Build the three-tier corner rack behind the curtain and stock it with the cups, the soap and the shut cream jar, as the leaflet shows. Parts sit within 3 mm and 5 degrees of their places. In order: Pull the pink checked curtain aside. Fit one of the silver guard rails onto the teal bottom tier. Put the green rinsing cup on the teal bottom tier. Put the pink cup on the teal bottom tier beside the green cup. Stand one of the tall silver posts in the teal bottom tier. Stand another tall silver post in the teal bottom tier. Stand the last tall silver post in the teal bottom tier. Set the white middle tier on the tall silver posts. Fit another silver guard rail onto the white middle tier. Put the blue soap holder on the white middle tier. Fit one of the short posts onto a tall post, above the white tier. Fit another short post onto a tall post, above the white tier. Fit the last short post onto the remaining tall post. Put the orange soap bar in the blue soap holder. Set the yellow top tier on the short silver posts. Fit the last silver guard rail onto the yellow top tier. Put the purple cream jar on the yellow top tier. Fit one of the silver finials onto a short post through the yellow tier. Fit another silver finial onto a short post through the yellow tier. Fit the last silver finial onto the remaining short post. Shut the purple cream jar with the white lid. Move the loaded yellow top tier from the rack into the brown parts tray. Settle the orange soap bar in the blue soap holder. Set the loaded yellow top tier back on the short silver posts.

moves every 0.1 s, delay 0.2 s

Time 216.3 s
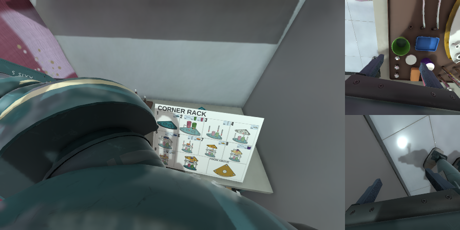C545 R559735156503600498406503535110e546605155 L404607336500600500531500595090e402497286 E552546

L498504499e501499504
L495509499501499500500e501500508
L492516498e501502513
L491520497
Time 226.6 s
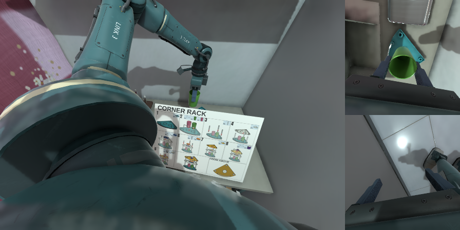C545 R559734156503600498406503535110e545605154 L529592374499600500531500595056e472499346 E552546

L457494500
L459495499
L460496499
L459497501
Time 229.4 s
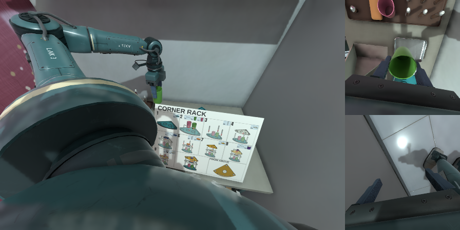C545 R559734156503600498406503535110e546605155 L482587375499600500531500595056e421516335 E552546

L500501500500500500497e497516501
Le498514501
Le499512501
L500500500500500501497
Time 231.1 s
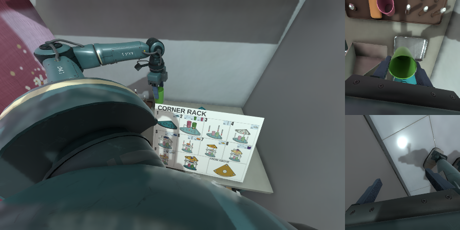C545 R559734156503600498406503535110e546605154 L485588375499600500531500595056e419531337 E552546

Re502500503 L545517499500499499497e532512521
L552517497500500500497e540508522
Re498501497 L560513496501501500497e549504524
L562510494501501500497e552498521
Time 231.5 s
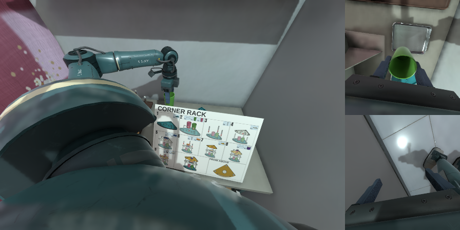C545 R559735156503600498406503535110e546605155 L500596375499600499530501595056e429537344 E552546

L558507494501501500497e551494516
L556502494500501499497e552489512
Re498500497 L553498496e550485508
L547495497e546483504
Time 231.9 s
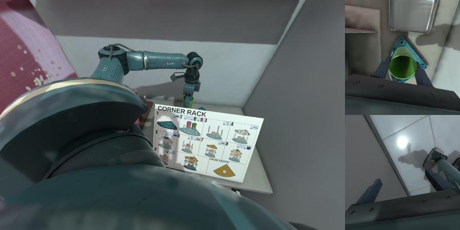C545 R559735156503600498406503535110e546606155 L526600372499600500532500595056e451537353 E552546

L540492499501500500500e541483501
L533490500e534485498
L525491501e526488497
L517493501500499499500e517491497
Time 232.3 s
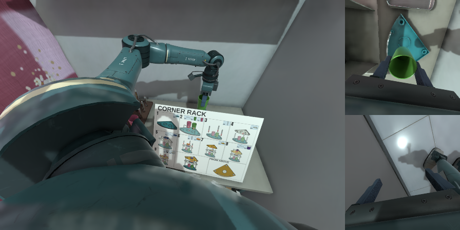C545 R559735156503600498406503534110e546606155 L545597371499600500532500595056e471531355 E552546

Re500500500 L509495500
hold
hold
L500501500
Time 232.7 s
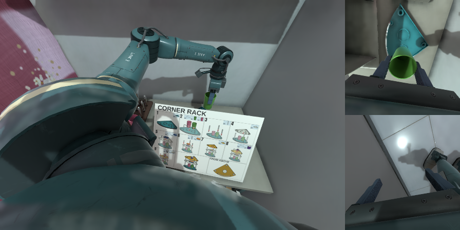C545 R559734156503600498406503535110e545605154 L551594371500600500531500595056e479526354 E552546

hold
L501502500
L504509499
L507518499
L511529498
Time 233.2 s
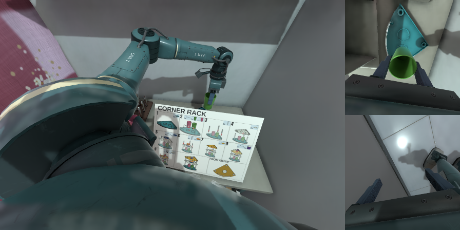C545 R559735156503600498406503535110e546605155 L551595371500600500531500595056e479526354 E552546

L512538498
L511542498
L507540500
L503532500
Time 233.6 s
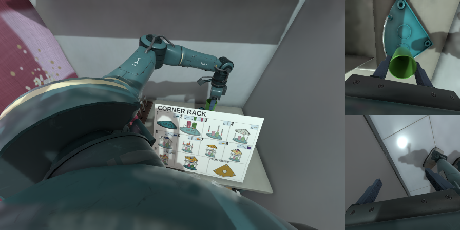C545 R559735156503600498406503535110e546605155 L555606370500600500531500595056e485531353 E552546

L501523500
L500512499
hold
hold
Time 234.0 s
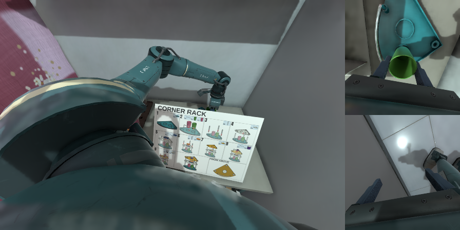C545 R559734156503600498406503535110e546605155 L557620370500600500531500595056e490538352 E552546

hold
L500500501
L500502502
L500504502
L500504501
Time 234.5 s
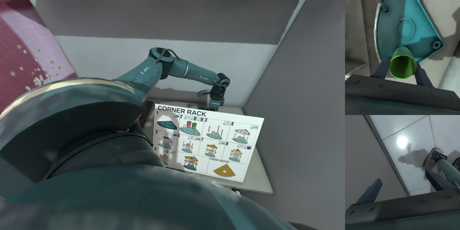C545 R559734156503600498406503535110e546605155 L557621370500600500531500595056e490539352 E552546

L500503500
L500503500
L500503500
L500503500
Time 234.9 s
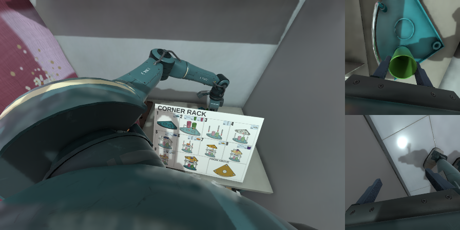C545 R559734156503600498406503535110e546605155 L557623371500600500531500595056e490540352 E552546

L500504501
L500504501
L499504500
L499500500
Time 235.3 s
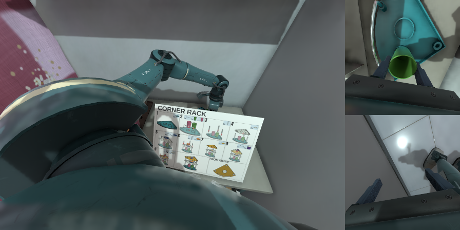C545 R559735156503600498406503535110e546605155 L557624371500600500531500595056e490540352 E552546

hold
hold
L500500500500500500497
L500500500500500501497
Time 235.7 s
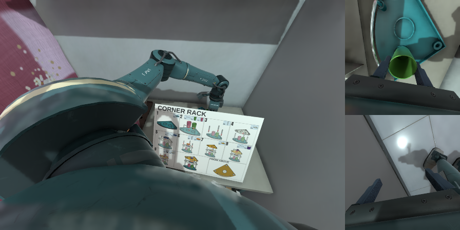C545 R559734156503600498406503535110e546605155 L557624371500600500531500595056e490540352 E552546

L500500500500500501497
L500500500500500500497
L501499500500500500497
L501499500500500500497
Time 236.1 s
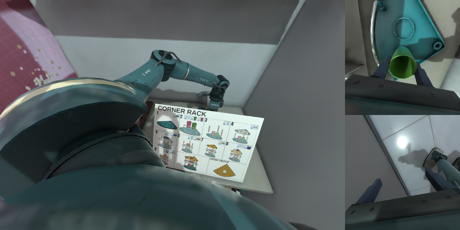C545 R559735156503600498406503535110e546605155 L557624371499600500531500595056e491541352 E552546

L501501500500500500497
L500502500500500500497
L500503500500500500497
L500503500
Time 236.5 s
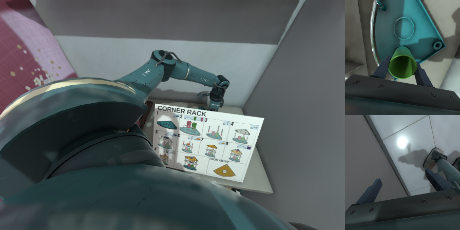C545 R559735156503600498406503535110e546605155 L558624371499600500531500595056e491541352 E552546

L500503499
L500502499
L500502499
L500502500
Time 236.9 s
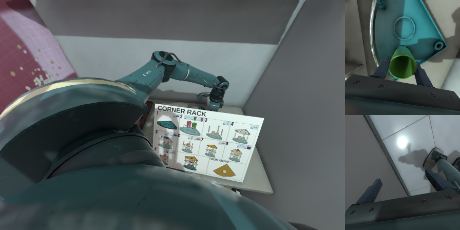C545 R559734156503600498406503535110e546605155 L558625371499600500531500595056e491541351 E552546

L500503500500500500497
L500504500500500500497
L500500500
hold
L500500500500500500497
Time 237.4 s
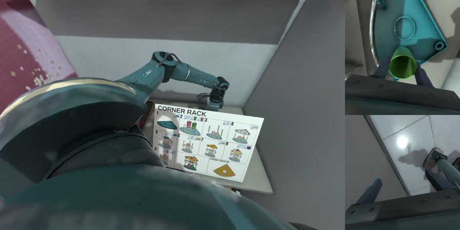C545 R559735156503600498406503535110e546605155 L558626371499600500531500595056e492542352 E552546

L500500500500500500497
L500500500500500500497
L500500500500500500497
L500500500500500500524
hold
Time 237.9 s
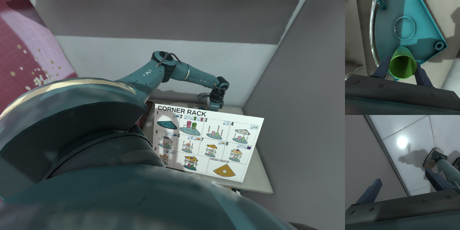C545 R559734156503600498406503535110e546605155 L558626370499600500531500595056e491541351 E552546

hold
hold
hold
hold
